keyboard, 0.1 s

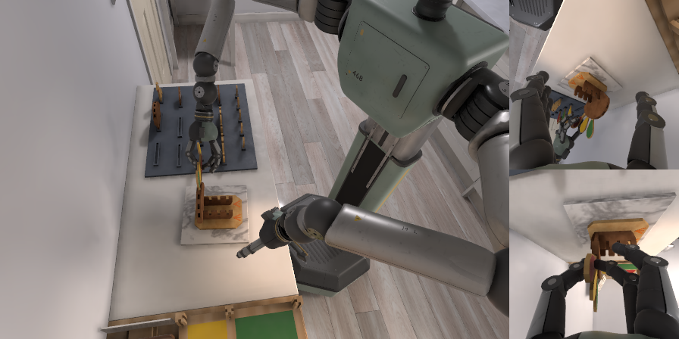R -140 813 593, -6 77 -64, 100 8 0, 1, tips 0 -13 145, 23 35 147, 0 6 143, -23 34 147. L 49 770 338, -31 91 29, -69 0 -72, 126, tips 0 76 145, 23 -74 147, 0 -74 147, -23 -74 147. Base. Camera 954, 3 81 58, 100 -4 0

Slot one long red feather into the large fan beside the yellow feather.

R> s1 x1
